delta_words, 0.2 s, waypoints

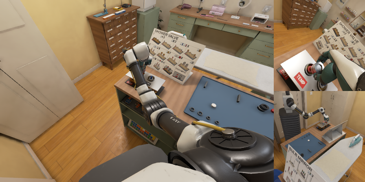R 42 501 617, 0 100 0, 29 0 96, 34, tips 15 22 124, 24 71 125, 5 71 125, -10 43 56, -22 42 51. Base. Head -25 50. Camera 643, 0 77 63, 100 0 0

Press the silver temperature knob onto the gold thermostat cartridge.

R left 8 down 9 away 5 tipaway 0 close 14t503531490i498485496m500483494r500500500l501500500 B500500501 E504499
